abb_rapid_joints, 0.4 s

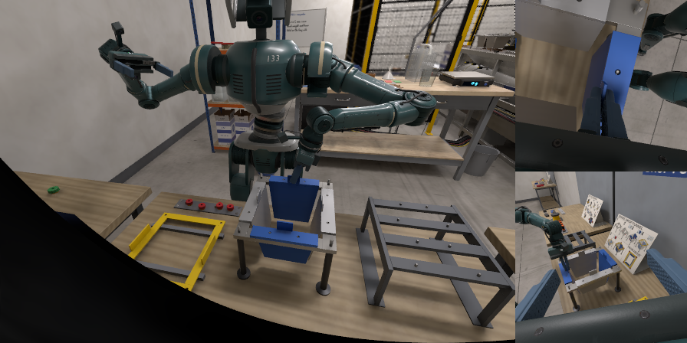R joints -7 67 42 127 -47 65 -41, 344 -249 521, 39 89 -23, 92 -36 15, 110. L joints 54 64 -71 133 -104 74 -23, 315 167 195, 0 -30 -95, -100 -2 0, 4. Torso joints 489. Base. Camera 963 224 613, -83 -23 -52, -25 97 -4
T_ROB_R: MoveAbsJ [-7.0,66.7,42.2,127.1,-46.9,65.3,-41.1], vmax, fine, tool0;
T_ROB_R: g_MoveTo 110.0;
T_ROB_L: MoveAbsJ [54.3,63.5,-71.4,133.2,-103.8,74.2,-22.9], vmax, fine, tool0;
T_ROB_L: g_MoveTo 3.6;
Set_torso [489.1];
Set_base [0.0,0.0,0.0];

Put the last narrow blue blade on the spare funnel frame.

T_ROB_L: g_MoveTo 23.6;
Set_base [-0.2,0.2,0.0];
